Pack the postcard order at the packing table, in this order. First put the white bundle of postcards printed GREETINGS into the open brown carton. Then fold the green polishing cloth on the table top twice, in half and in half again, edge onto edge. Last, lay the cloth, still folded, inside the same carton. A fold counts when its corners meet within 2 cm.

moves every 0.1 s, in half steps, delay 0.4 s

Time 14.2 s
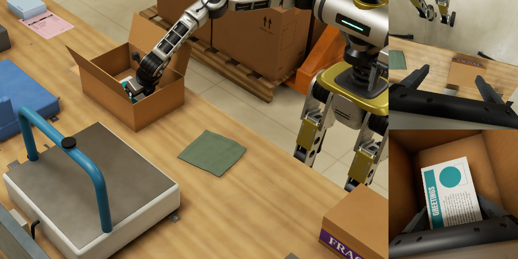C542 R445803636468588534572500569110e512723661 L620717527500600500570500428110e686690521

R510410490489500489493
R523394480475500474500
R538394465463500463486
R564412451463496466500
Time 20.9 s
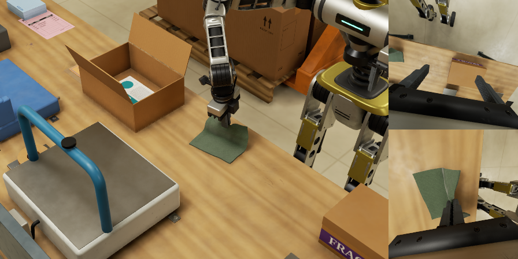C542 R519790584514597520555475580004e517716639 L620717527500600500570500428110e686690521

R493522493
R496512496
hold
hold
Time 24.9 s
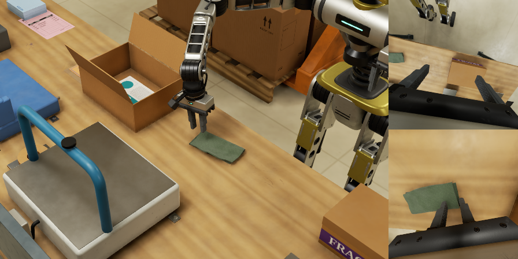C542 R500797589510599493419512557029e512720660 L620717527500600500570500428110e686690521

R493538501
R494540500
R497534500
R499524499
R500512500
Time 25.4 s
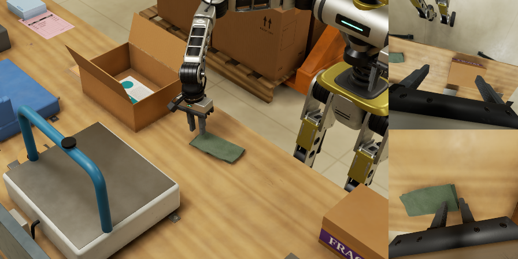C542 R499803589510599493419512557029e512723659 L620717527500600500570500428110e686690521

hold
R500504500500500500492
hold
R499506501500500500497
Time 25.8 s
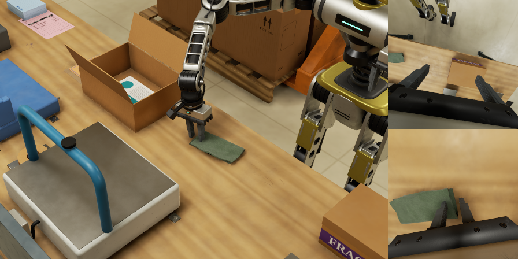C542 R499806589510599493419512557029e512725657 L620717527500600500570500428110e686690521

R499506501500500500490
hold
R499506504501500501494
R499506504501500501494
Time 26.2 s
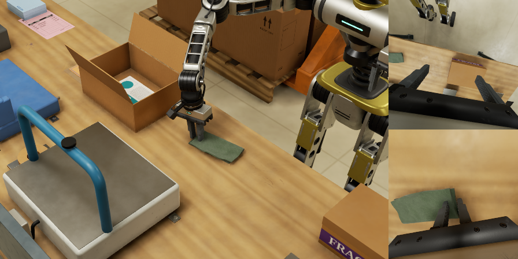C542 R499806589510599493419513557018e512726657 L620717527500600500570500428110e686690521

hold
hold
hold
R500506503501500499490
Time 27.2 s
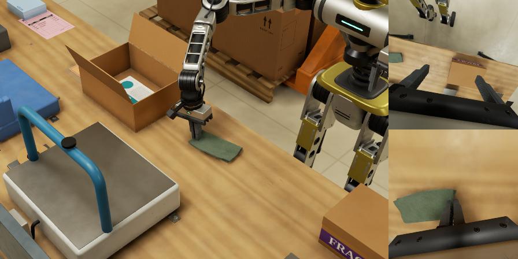C542 R499806589510599492418513556004e512726657 L620717527500600500570500428110e686690521

R531432477510500516500
R547438468516500521500
R558454459520500525500
R567476453520500528500
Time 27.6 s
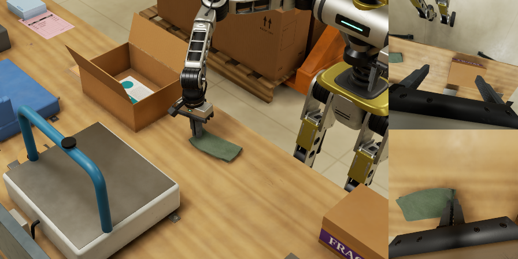C542 R501798587505600496418506557004e512722657 L620717527500600500570500428110e686690521

R571494452520500528500
R565514455520500528500
R557530461517500525500e548508404
R541536473510500516500
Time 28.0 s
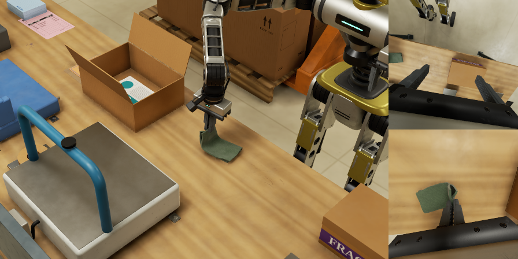C542 R512790580488599508419486556004e515714645 L620717527500600500570500428110e686690521

R524532484
R510522493
R504512496
hold
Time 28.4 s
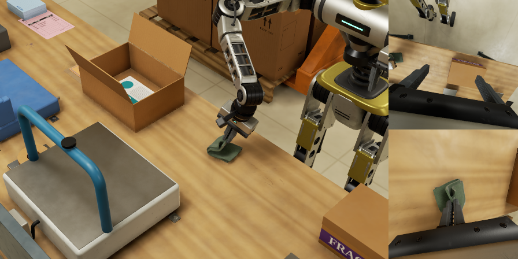C542 R524795572472594519423466554004e523716626 L620717527500600500570500428110e686690521

hold
R500500500
hold
R500502500501500501500
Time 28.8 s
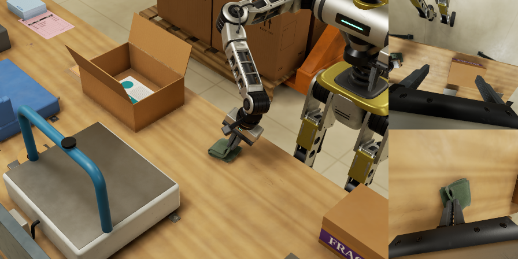C542 R525798571472594519423466554004e525718624 L620717527500600500570500428110e686690521

R500510500
R501518499
R503520497
R501518499500500500512
R500510500
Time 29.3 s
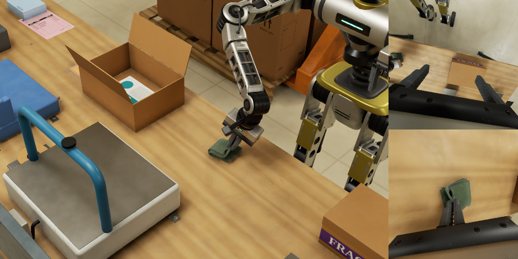C542 R525799570472594519423466554004e525718624 L620717527500600500570500428110e686690521

hold
hold
R501498499
R507484496
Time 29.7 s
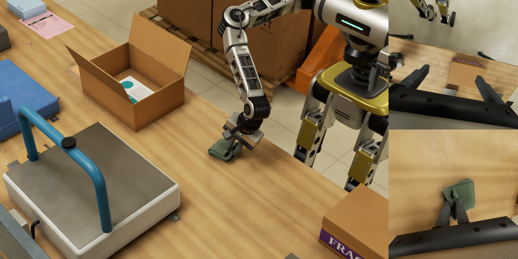C542 R526802570472594519423466554016e526720623 L620717527500600500570500428110e686690521

R508464494500502497540
R500450500494502483540
R484444510490502467540
R473450518487502453540
R470464521486502452540
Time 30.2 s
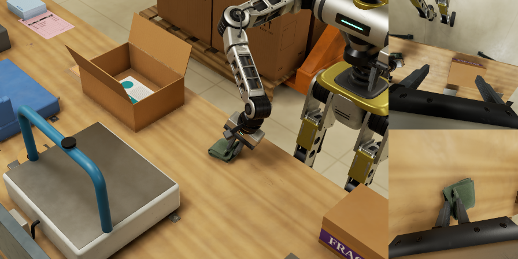C542 R527799569472594520423466554025e526718623 L620717527500600500570500428110e686690521

R479494516492502469513
R489520508497502486500
R496524501
R499516501
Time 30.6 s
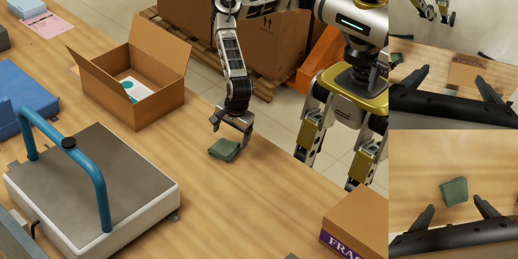C542 R521788573504599510418497557106e518716636 L620717527500600500570500428110e686690521

hold
hold
hold
R500516500500492500500
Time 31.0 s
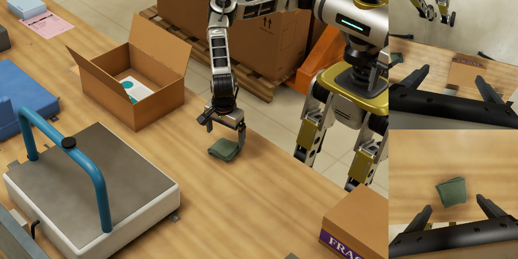C542 R521792574508599510418500557106e517719638 L620717527500600500570500428110e686690521

R500532500500488500500
R500550500500490500500
R500554500500494500500
R499550501
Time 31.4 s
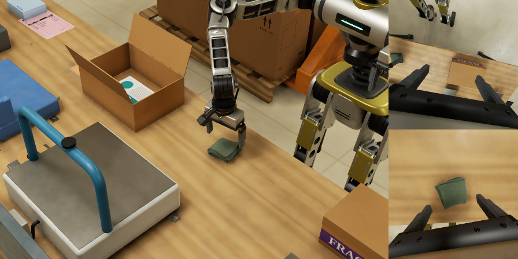C542 R521793574507599510417500556106e517720638 L620717527500600500570500428110e686690521

R500536500
R500520500
hold
hold
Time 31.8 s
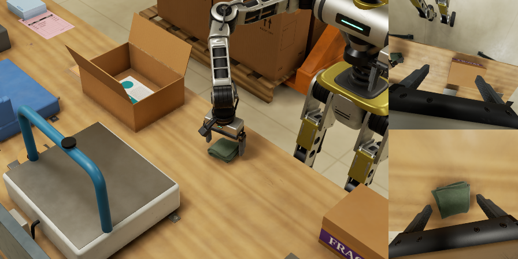C542 R521804574507599511414500551106e519725636 L620717527500600500570500428110e686690521

R500500500500500500460
R500500500500500500460
R500500500500500500460
R500500500500500500490
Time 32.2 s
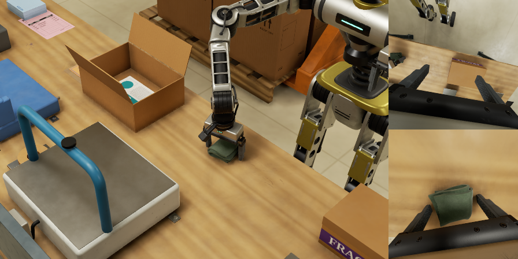C542 R521807574507599511414500551106e519727636 L620717527500600500570500428110e686690521

R500500500500500500490
R500500500500500500490
R500500500500500500490
R500500500500500500490
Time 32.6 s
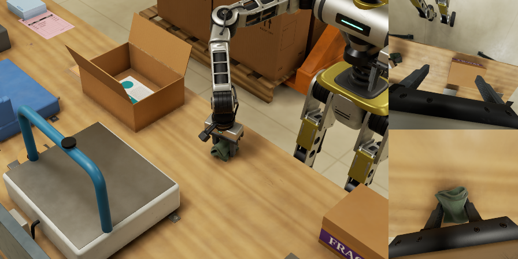C542 R521807574507599511414500551056e519727636 L620717527500600500570500428110e686690521

R500500500500500500490
R500500500500500500490
R500500500500500500490
R500500500500500500490
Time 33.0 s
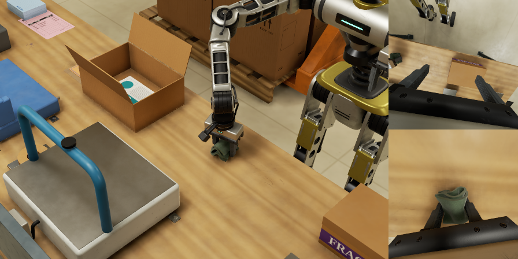C542 R521807574507599511414500551037e519727636 L620717527500600500570500428110e686690521

R500500500500500500490
R500500500500500500490
hold
R500500500500500500490
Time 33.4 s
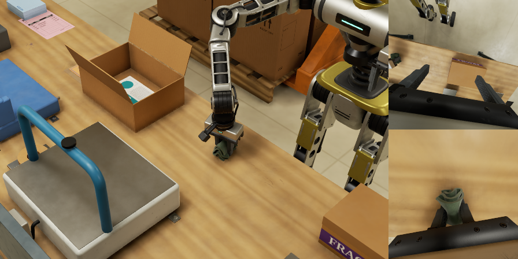C542 R521807574507599511414500551021e519727636 L620717527500600500570500428110e686690521

R500500500500500500490
hold
R500502500500498500503
hold
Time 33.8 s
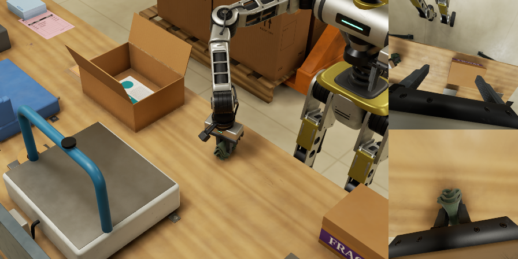C542 R521806574507599511414500551016e519727636 L620717527500600500570500428110e686690521

R500500500500500500497
hold
hold
R499482501
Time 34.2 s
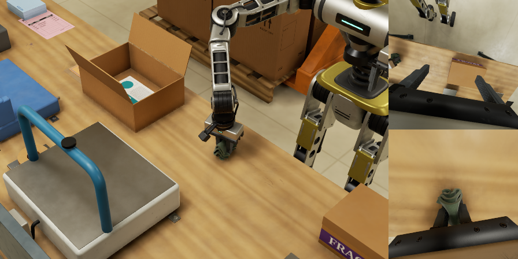C542 R521806574507599511414500551020e519727636 L620717527500600500570500428110e686690521

R494460503500496500500
R476442516500480500500
R453432532500462500500
R432428548500444500500
R419428555500434500500
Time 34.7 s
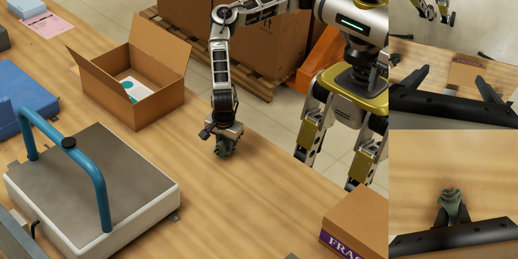C542 R520802574506599511414500550020e518724637 L620717527500600500570500428110e686690521

R414430558500430500500
R414432558501430499500
R412438562501428499500
R412446565500430500500
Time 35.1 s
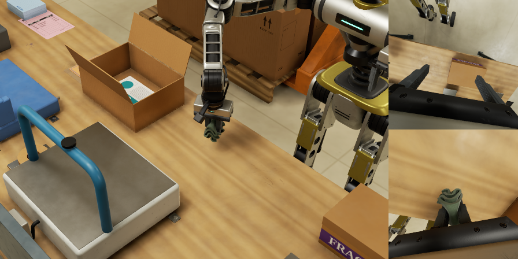C542 R507788583502599512401500516020e514716646 L620717527500600500570500428110e686690521

R409460573500446500500
R405472580500464500500
R404486585500474500500
R405494586501476501500
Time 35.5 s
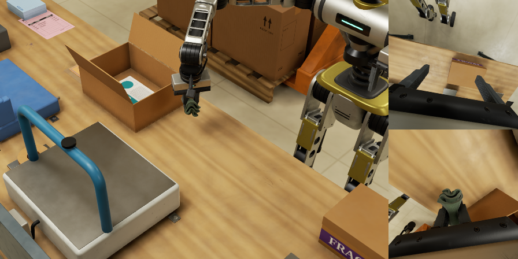C542 R489774596496599511406500465020e512711659 L620717527500600500570500428110e686690521

R405500589501476501500e500500528
R405502589500476500500
R406512588500476500500
R415528579501478501500
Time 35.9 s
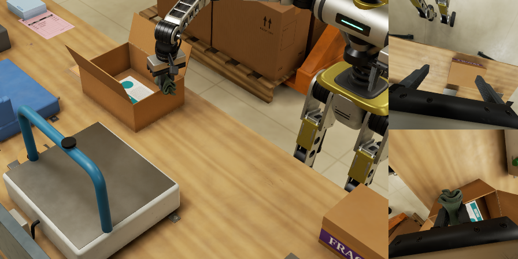C542 R468770614494599510416500446020e511711669 L620717527500600500570500428110e686690521

R442562555501484501500
R472590525
R490590507
R497572500
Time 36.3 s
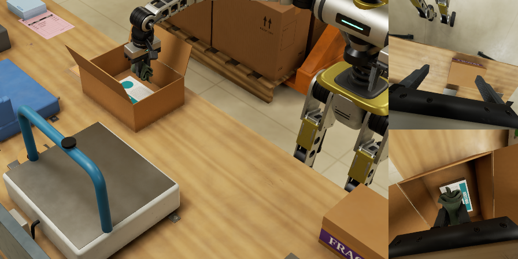C542 R449773632492599509426500433020e511713670 L620717527500600500570500428110e686690521

R499552499
R500538497
R501522499
hold
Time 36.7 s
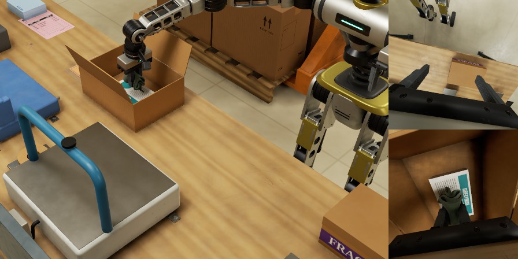C542 R445790636492599509428500431020e511722666 L620717527500600500570500428110e686690521

hold
R500502500
hold
R500502500500500500540
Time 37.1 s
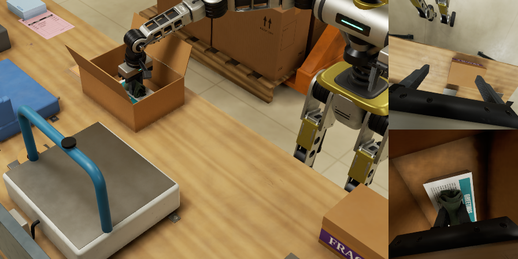C542 R445795636492599509428500431020e512724664 L620717527500600500570500428110e686690521

R500502500500500500540
R500502500500500500540
R500502500500500500540
R500502500500500500534
hold
R500498500
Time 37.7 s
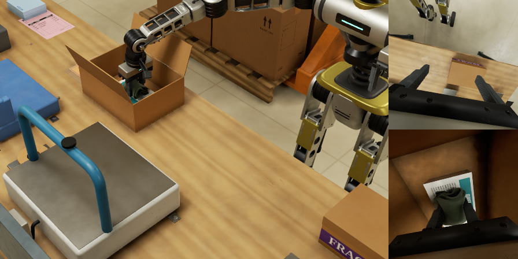C542 R445795636492599509428500431065e512724664 L620717527500600500570500428110e686690521

R500482500
R500462500
R500432500
R501408499
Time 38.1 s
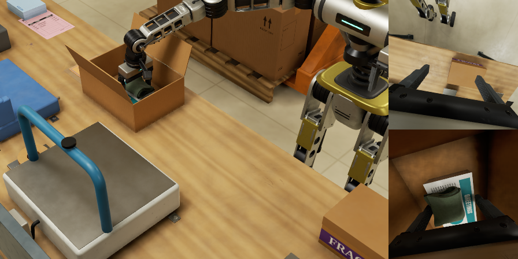C542 R445795636492599509428500431100e512724664 L620717527500600500570500428110e686690521

R504390496
R506382494
R507388493
R507402493
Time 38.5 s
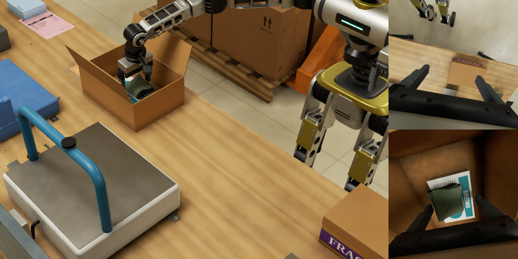C542 R445785636491599509428500431100e511718668 L620717527500600500570500428110e686690521

R504426493
R503450494
R503472497
R501486499
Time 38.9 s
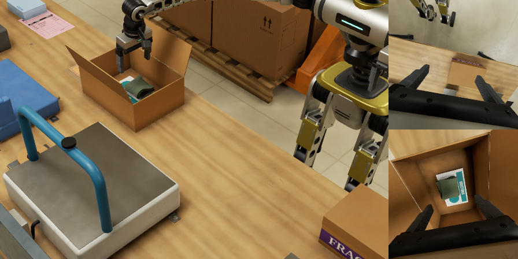C542 R447761634491599509428500431100e512708669 L620717527500600500570500428110e686690521

hold
hold
R500500500
hold
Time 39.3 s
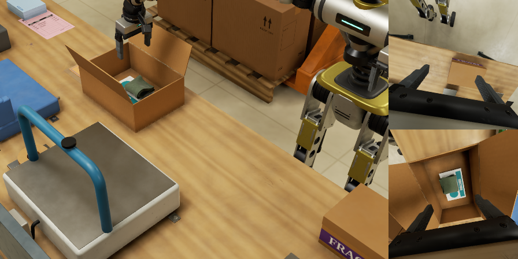C542 R447751634491599509428500431100e512705668 L620717527500600500570500428110e686690521

R500504500500500500482
R500520497499500499500
R500542494499500499460
R500572489497500497460
R500594486496500496460
R499604484496500496460
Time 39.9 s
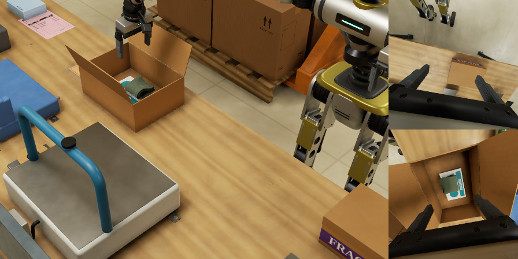C542 R447753633492599509428500431082e512706668 L620717527500600500570500428110e686690521

R500598486496500496480
R501582493
R503566500e503522500
R504544504
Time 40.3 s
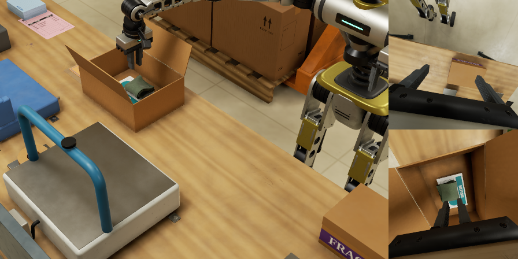C542 R447771631495600506428501431000e511714666 L620717527500600500570500428110e686690521

R506526506
R506514508
R507512510
R507512510
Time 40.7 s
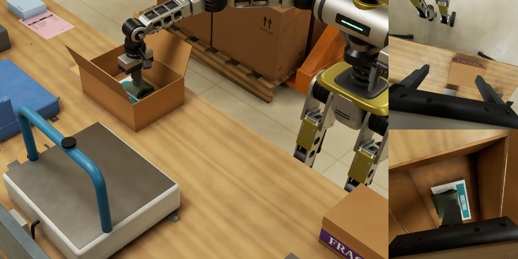C542 R448785630496600505428501431000e511719664 L620717527500600500570500428110e686691521

R507512510
R506510508
R504506507
hold
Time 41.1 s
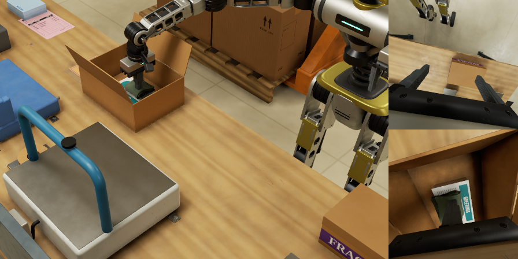C542 R449788632496600505428500431000e511720668 L620717527500600500570500428110e686690521

hold
hold
R500490500
R500480500
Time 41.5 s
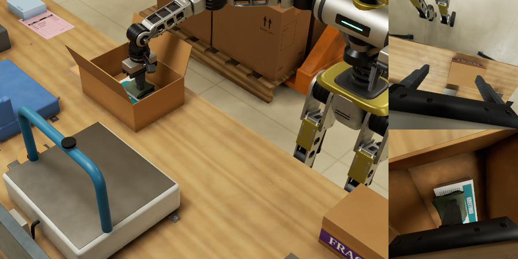C542 R450790633496600505428501431000e511720670 L620717527500600500570500428110e686690521

R500472500
R501466499500500500515
R500448497
R499430499500500500540
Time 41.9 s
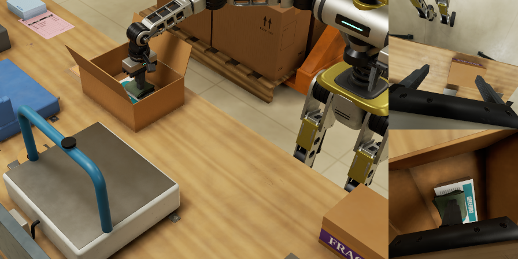C542 R450788633496600505428500431000e511719670 L620717527500600500570500428110e686690521

R500410497500500500540
R501398496500500500540
R501402496
R500418497500500500513
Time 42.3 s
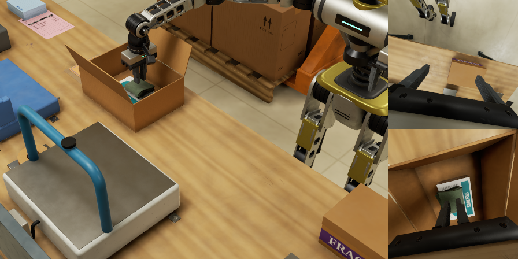C542 R450777633495600505428500431045e511715672 L620717527500600500570500428110e686690521

R500442497
R500462497500500500503
R499480499
R499488499
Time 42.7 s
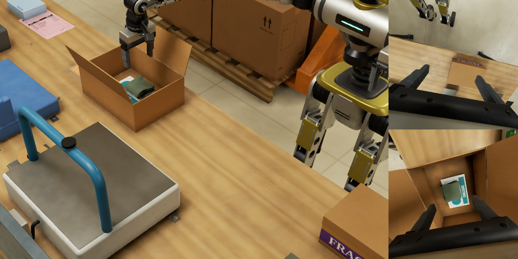C542 R450755632495600505428500431097e512707671 L620717527500600500570500428110e686690521

hold
hold
hold
hold
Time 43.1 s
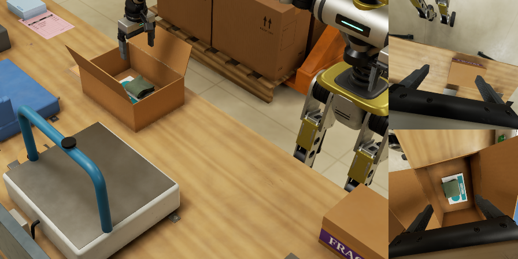C542 R450751632495600505428500431100e512705670 L620717527500600500570500428110e686690521

hold
hold
hold
hold
